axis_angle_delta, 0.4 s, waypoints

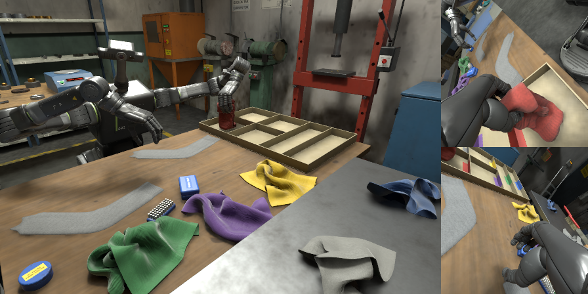R 590 -151 934, 9 10 -99, 63 76 14, 45, tips 15 16 124, 21 77 126, 4 77 126, -13 78 122, -28 80 109. L 490 348 909, 11 1 -99, 5 100 2, 8, tips 17 -37 123, 22 -61 126, 4 -59 126, -13 -55 122, -27 -54 109. Base. Camera 1329 -550 1272, -64 65 -42, 72 70 -2

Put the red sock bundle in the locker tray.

right gripper: 4.6; thumb: 0.0 0.0 0.1; index: 0.0 0.0 0.0; middle: 0.0 0.0 0.0; ring: 0.0 0.0 0.0; little: 0.0 -0.1 0.0
left position: -0.1 -3.3 -3.1; rotation: 0.97 -0.23 -0.01 1.1; gripper: 0.1; thumb: 0.1 -2.8 -1.3; index: -0.2 2.0 -0.8; middle: 0.0 0.9 -0.4; ring: 0.0 0.3 -0.1; little: 0.0 0.0 0.0
base: 0.0 0.0 0.0
